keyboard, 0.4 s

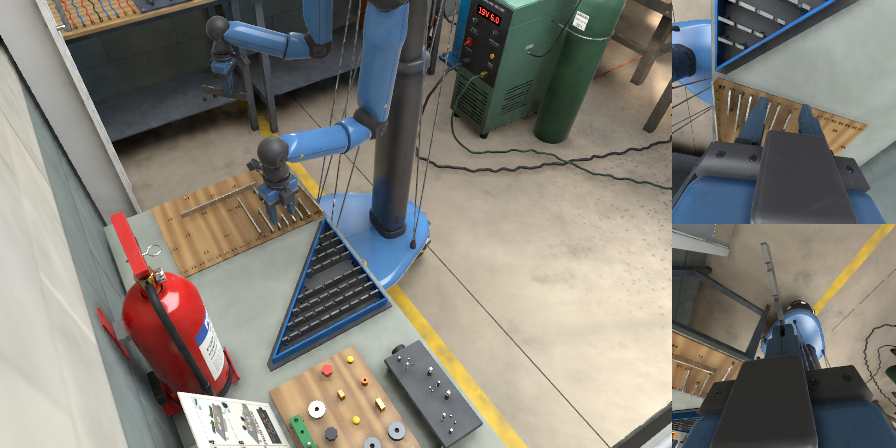R -389 999 1476, -4 100 1, 26 0 97, 5. L -162 1007 901, 0 100 0, -77 0 -63, 46. Base. Camera 1154, -1 76 65, 100 2 0

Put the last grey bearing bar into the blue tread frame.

R> x5 B 0 11 1.2
